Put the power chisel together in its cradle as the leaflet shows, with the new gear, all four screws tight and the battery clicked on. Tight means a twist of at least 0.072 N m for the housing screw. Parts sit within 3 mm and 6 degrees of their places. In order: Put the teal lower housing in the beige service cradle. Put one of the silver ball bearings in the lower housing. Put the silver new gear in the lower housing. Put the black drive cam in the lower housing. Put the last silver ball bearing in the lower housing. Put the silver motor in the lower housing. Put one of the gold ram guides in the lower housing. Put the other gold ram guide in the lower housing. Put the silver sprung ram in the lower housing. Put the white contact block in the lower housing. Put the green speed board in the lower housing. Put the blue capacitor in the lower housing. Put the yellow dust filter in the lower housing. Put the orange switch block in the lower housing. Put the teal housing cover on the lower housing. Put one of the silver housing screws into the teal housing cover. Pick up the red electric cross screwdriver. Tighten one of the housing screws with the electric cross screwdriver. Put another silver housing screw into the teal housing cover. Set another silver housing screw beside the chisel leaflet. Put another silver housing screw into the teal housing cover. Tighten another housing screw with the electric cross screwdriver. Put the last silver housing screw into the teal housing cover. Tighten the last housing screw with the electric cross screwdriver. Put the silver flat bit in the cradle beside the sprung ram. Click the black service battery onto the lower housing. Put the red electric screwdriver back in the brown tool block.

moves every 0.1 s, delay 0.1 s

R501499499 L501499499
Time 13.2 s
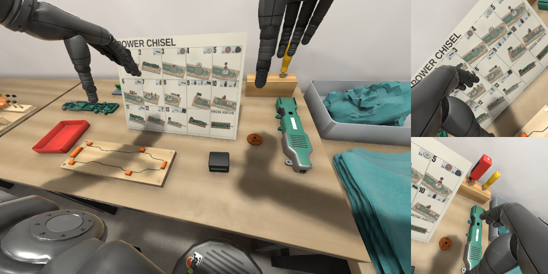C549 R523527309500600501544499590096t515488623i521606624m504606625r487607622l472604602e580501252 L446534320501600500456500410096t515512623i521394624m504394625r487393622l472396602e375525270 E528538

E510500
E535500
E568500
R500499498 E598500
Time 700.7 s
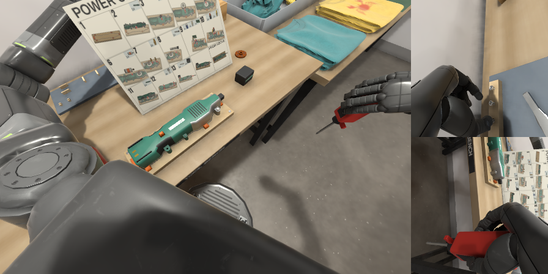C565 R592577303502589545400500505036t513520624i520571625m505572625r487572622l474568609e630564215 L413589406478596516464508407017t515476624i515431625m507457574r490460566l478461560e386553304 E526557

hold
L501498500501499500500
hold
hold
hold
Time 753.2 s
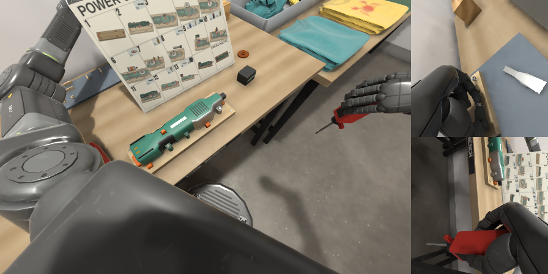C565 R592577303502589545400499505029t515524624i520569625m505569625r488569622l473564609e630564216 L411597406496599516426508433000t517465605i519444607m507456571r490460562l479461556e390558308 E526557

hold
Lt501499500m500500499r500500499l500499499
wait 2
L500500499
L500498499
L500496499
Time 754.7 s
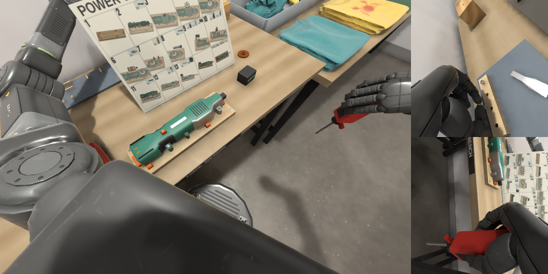C565 R592577303502589545400500505029t515524624i520569625m505569625r488569622l473564609e630564215 L411591406496599516426507433000t518463605i519445608m507456569r490459561l479460555e390557309 E526557

Li500502499
hold
hold
Rt501536486m500486494r501496499
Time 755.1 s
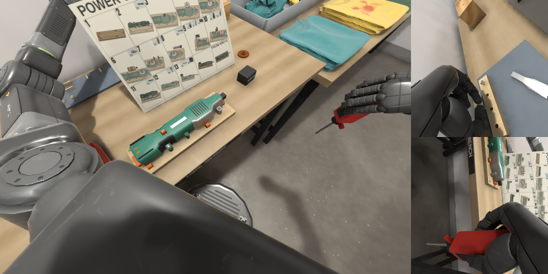C565 R592577303502589545400500505029t515524624i520569625m505569625r488569622l473564609e630564215 L411591406496599516426507433000t517463605i519445608m507456569r490459561l479460555e390557309 E526557

hold
hold
hold
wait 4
L495490492
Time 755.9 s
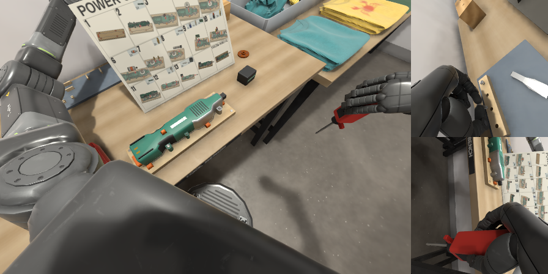C565 R592577303502589545400500505029t514524624i520568625m505569625r488569622l473564609e630564215 L411591406496599516426507433000t517463605i519445608m507456569r490459561l479460555e390557309 E526557

L488482484
L476481474
L469487466t500499500
L465490461
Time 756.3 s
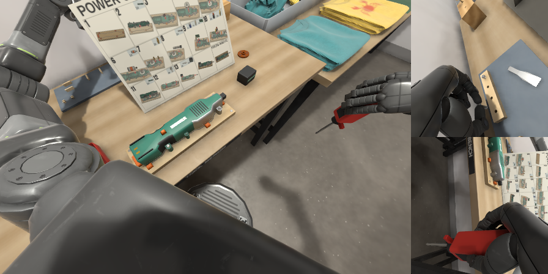C565 R592577303502589545400499505029t514524624i520568625m505569625r488569622l473564609e630564215 L403585397495599516426507433000t517463605i519445608m507456569r490459561l479460555e382552299 E526557

L465491459
L466492458
L469493456e482469456
L477492450
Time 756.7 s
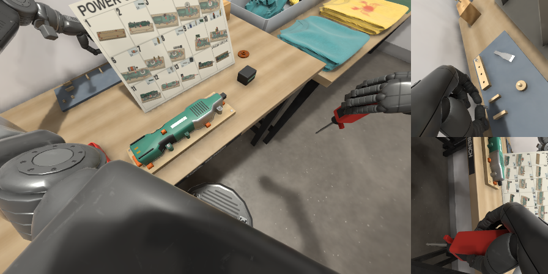C564 R592578303502589545400500505029t514524624i520568625m505569625r488569622l473564609e630564215 L389583380495599516426507433000t517463606i519445607m507456569r490459561l479460555e373539281 E526557

L488491446
L498492445
L504491447
L508491448
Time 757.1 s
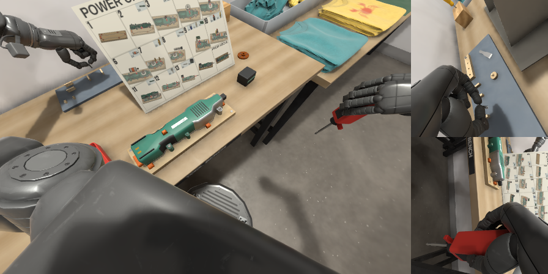C564 R592578303502589545400499505029t514524624i520568625m505569625r488569622l473564609e630565216 L387580358495599517426508433000t517463606i519446607m507456569r490459561l479460555e370529260 E526557

L513490451
L522488455
L530487461
L534486464
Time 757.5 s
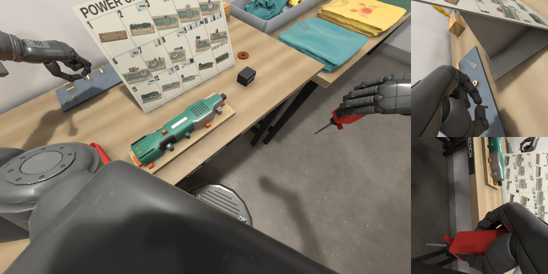C564 R592578303502589545400500505029t514524624i520568625m505569625r488569622l473564609e630565216 L396576340495599517426508433000t517463606i519446607m507456569r490459561l479460555e372523242 E526557

L536485465
L540485470e509495476
L545487477e504505486
L549489487
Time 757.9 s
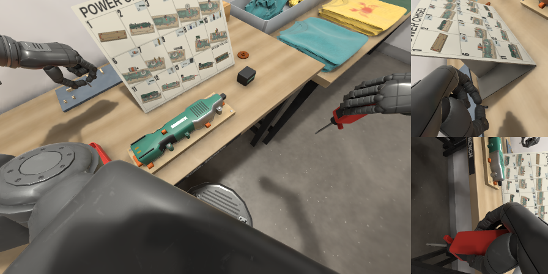C564 R592578303502589545400499505029t514524624i520568625m505569625r488569622l473564609e630564216 L412570327495599516426507433000t517463606i519446607m507456569r490459561l479460555e375520231 E526557

L550489495e501490511
L552490496e498492520
L552492495499500500500
L553495498496501500500e504477536
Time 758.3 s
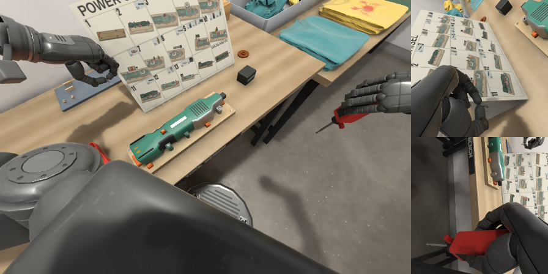C564 R592577303502589545400500505029t514524624i520568625m505569625r488569622l473564609e630564216 L433566324494599516426506433000t517463606i519446607m507456569r490459561l479460555e375516238 E526557

L553500502492503500500
L552504506489504500500e510477563
L548506509489504501500
L545506509489504501500i500501500e513496568
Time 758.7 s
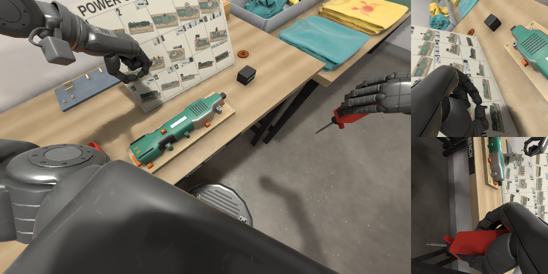C564 R592577303502589545400500505029t514524624i520568625m505569625r488569622l473564609e630564216 L454567326493600502423496437000t517463606i519446607m507456569r490459561l479460555e379505262 E526557

L541506508489504500500e513509565
L540506508490503500500
L543507507493502500500i500502500
L549508506495502500500
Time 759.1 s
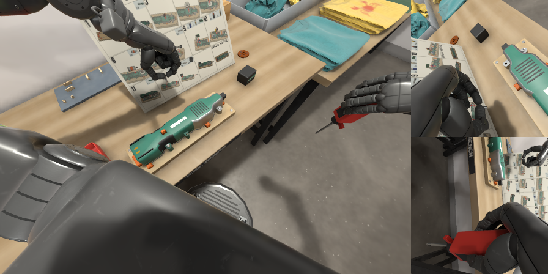C565 R592577303502589545400500505029t514524624i520568625m505569625r488569622l473564609e630564215 L472570329491599488420486441000t517463606i519446608m507456568r490459561l479460555e389502285 E526557

L551511504t500499499
L549515503t500498499e549479532
Rt503536486r500497500 L544521502e542494534
L535525502m500500501e532507534
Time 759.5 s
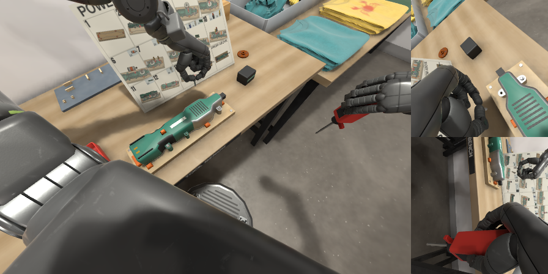C564 R592578303502589545400499505029t515524624i520568625m505569625r488569622l473564609e629564216 L493578331491599486420484443000t517461605i519447608m507456568r490459561l479460555e408494300 E526557

L520525501t500499500e519513526
Rr500496499 L507519500i500501499e507513516
L500510500
hold
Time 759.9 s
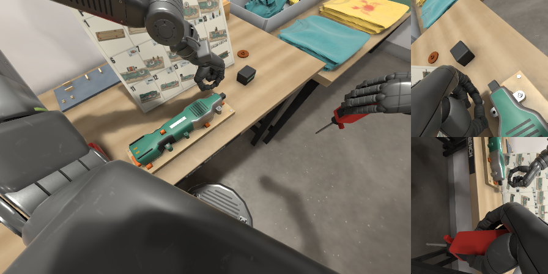C565 R592577303502589545400499505029t515524624i520568625m505569625r488569622l473564609e630564215 L497585331492599486419485443000t517461605i519448607m507456569r490459561l479460555e413499308 E526557

Li500501500
hold
hold
hold
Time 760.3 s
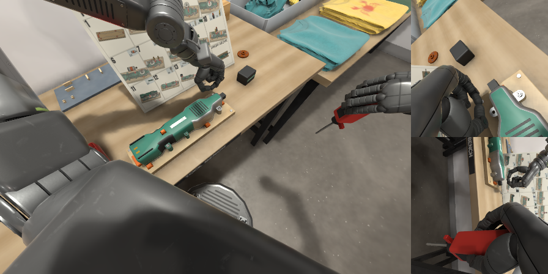C565 R592577303502589545400499505029t515524624i520568625m505569625r488569622l473564609e630564215 L497585331492599486419485443000t517461605i519448607m507456569r490459561l479460555e413499308 E526557

L499499500
L498499500t500499500
hold
L499499500
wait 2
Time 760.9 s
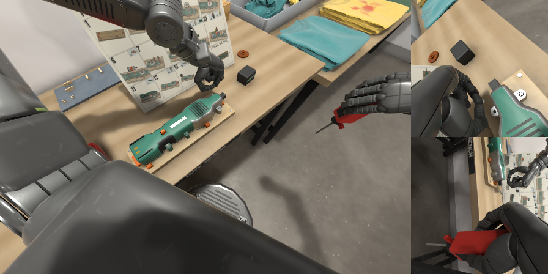C565 R592577303502589545400499505029t515524624i520568625m505569625r488569622l473564609e630564215 L497585331492599486419485443000t517461605i519448608m507456569r490459561l479460555e413499308 E526557

L493491499t500501500i500500499r500500501l500500501
L485481499t500504501i499495500m500500502r500500502l500500502
L472474499t500507502i499491500r500501504l500500503
L460473498t500506501m500500502l500500502
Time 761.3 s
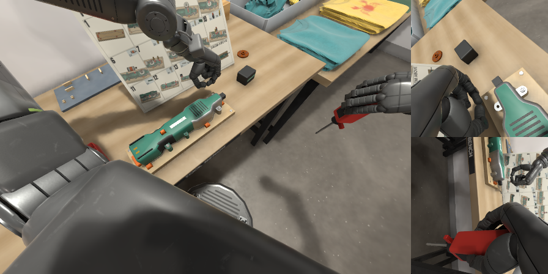C565 R592577303501589545400499505029t515524624i520568625m505569625r488569622l473564609e629564215 L489578331492599487420486442002t517466607i518441607m507456571r490460564l479460557e404501304 E526557

L452475496m500500502r500500503l500501503
L450478494m499500502l500501502
L452482493502499501500m499500502
L456486492505497501500m500500502
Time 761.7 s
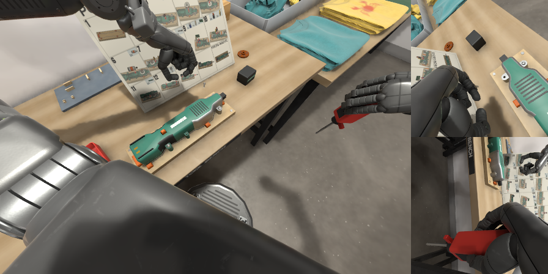C565 R592577303502589545400499505029t515524624i520568625m505569625r488569622l473564609e630564216 L472570329493599488420487442005t517468607i518439607m506456573r490459566l479461560e384517292 E526557

L460489492507497500500
L467491494508497500500e490600507
L470493496508496501500e506593513
L470495497507495501500
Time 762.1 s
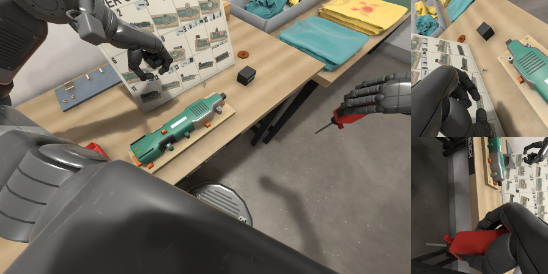C564 R592578303502589545400499505029t515524624i520568625m505569625r488569622l473564609e630564216 L458567327495600499423495437005t517468607i518439607m506456574r490459566l479461560e379557293 E526557

L465495495508495501500e513559499
L457493492511494500500e509550487
L462495492510494500500e503533483
L480498495
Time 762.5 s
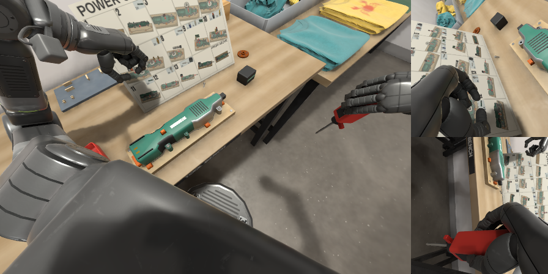C565 R592577303502589545400499505029t515524624i520568625m505569625r488569622l473564609e630564216 L443564325496599511428505431005t517468607i518439607m506456574r490459566l479461560e382578289 E526557

hold
L500499500
hold
R500495499e499496499 L500497499e500497499
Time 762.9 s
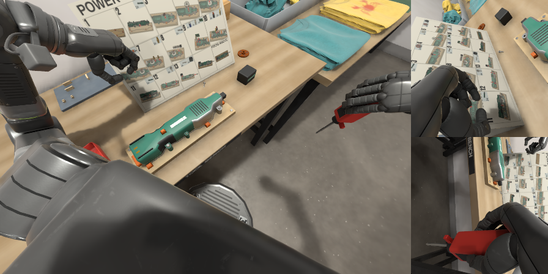C565 R592577303502589545400499505029t515524624i520568625m505569625r488569622l473564609e630564216 L442564325495599512428505431005t517468607i518439607m506456574r490459566l479461560e382578288 E526557

R499486498e498488499 L500490498e500490498
R499477498501500500500e497480498 L500480498501500500500e499481498
R499472498e496477499 L499474498e498474498
R500472499e496476501 L499472499e497471498
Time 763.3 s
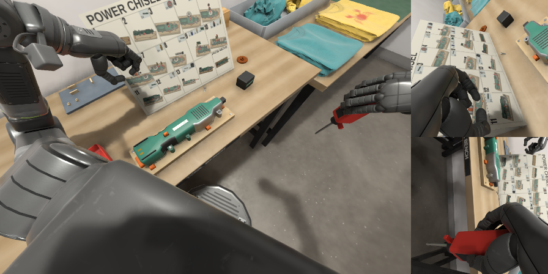C563 R593576306502589546400499505029t515524624i520568625m505569625r488569622l473564609e630564218 L443564328495599513428505431005t517468607i518439607m506456574r490459566l479461560e383578291 E526557

R500477500e496478500 L500477500e498474497
R500483500e496480499 L501482501e499480496
R501490500e496483498 L501490501499500500500e501487495
R501495500500500500500
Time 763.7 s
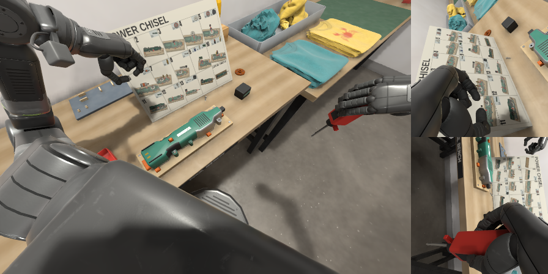C561 R595579310502589546400499505029t515524624i520568625m505569625r488569622l473564609e631566222 L445566332494599512428505431005t517468607i518439607m506456574r490459566l479461560e385579294 E526557

hold
R500499500
hold
hold
